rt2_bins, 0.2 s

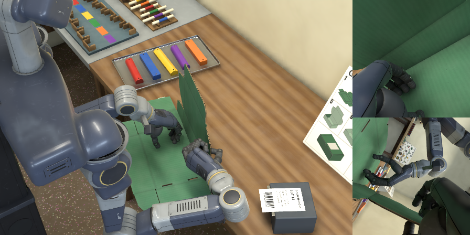R 412 -131 151, 73 67 -14, -66 74 9, 15, tips 17 27 105, 17 70 108, 6 44 74, -10 40 66, -22 39 60. L 388 52 18, -3 0 -100, -99 15 3, 40, tips 15 -19 125, 21 -74 125, 4 -75 125, -12 -75 122, -28 -77 109. Base. Camera -173 -942 1259, 37 61 -70, 84 -54 -3

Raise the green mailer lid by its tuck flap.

0 136 126 127 125 134 124 214 127 127 128 128 128 128 128 128 128 128 128 128 128 128 128 128 128 128 128 128 128 131 128 128 128 128 128 128 128 128 128 128 128 128 128 128 128 128 128 128
